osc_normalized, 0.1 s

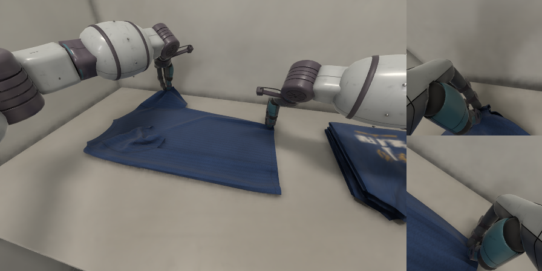R 807 -270 855, 2 -1 -100, 97 -26 3, 0, tips 20 53 151, 29 68 154, 6 65 153. L 1030 175 912, 4 0 -100, -87 -50 -3, 0, tips 23 -53 151, 30 -72 154, 6 -63 151. Base. Head 0 40. Camera 261 0 1245, 77 0 -64, 0 -100 0

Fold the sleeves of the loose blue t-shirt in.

[-0.018, 0.004, 0.012, -0.007, -0.011, 0.000, 1.00, 0.000, 0.000, 0.000, 0.000, 0.000, 0.000, 0.000, 0.000, 0.000, -0.048, 0.017, 0.045, 0.000, -0.016, -0.072, 1.00, 0.000, 0.000, 0.000, 0.000, 0.000, 0.000, 0.000, 0.000, 0.000, 0.000, 0.000, 0.000, 0.000, 0.000]
